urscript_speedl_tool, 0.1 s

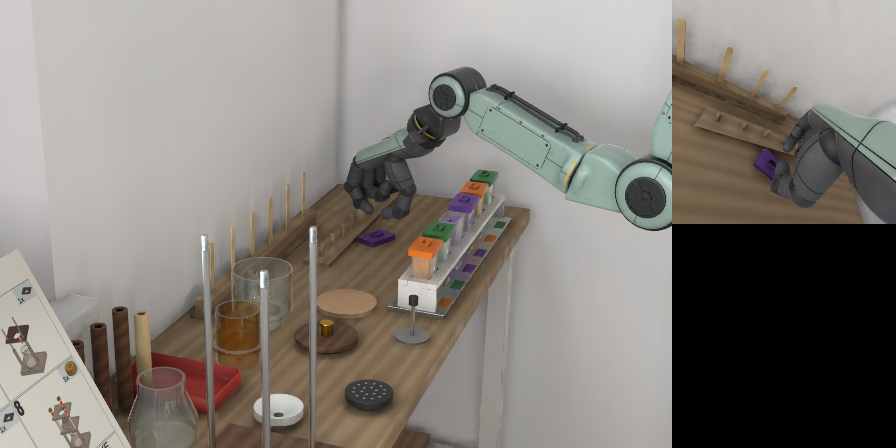R 77 639 1726, -2 100 2, -77 -3 63, 7, tips 22 38 129, 24 75 131, 8 52 89, -14 49 80. Base. Camera 681, 0 35 94, 100 -1 0

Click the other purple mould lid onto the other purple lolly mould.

speedl(in_tool([-0.011, -0.003, 0.014, -0.01, 0.00, 0.10]), a=5)
rq_move(240)
set_thumb([0.000, 0.000, 0.000])
set_index([0.000, 0.000, 0.000])
set_middle([0.000, 0.000, 0.000])
set_ring([0.000, 0.000, 0.000])
set_base([0.000, 0.000, 0.00])
